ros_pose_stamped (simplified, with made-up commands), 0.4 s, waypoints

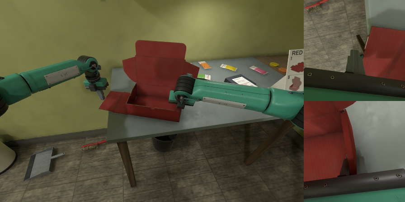R 654 -94 25, 46 -6 -89, -12 -99 1, 9. L 703 337 4, -1 -10 -99, -11 -99 10, 0. Base. Head 5 43. Camera 135 7 525, 73 6 -68, 8 -100 0
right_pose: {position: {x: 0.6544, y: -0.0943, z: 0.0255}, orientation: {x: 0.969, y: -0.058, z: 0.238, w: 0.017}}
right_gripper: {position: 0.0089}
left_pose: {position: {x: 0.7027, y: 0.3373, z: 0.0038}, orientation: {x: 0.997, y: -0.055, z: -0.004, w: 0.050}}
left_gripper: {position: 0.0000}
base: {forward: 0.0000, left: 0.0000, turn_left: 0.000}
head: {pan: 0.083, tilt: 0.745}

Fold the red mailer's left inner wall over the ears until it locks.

right_pose: {position: {x: 0.6564, y: -0.0941, z: 0.0155}, orientation: {x: 0.968, y: -0.060, z: 0.242, w: 0.021}}
right_gripper: {position: 0.0000}
left_pose: {position: {x: 0.7019, y: 0.3232, z: 0.0038}, orientation: {x: 0.997, y: -0.055, z: -0.004, w: 0.050}}
base: {forward: 0.0000, left: 0.0000, turn_left: -0.001}
head: {pan: 0.074, tilt: 0.745}
